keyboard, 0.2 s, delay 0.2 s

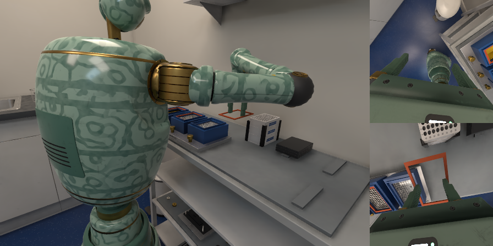R 221 231 811, 1 100 0, 61 -1 -79, 55. L -349 181 1099, 0 100 1, 96 0 -26, 110. Base. Camera 400, 0 33 94, 100 -1 0

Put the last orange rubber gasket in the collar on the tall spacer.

R> a40 f5 w21 z5
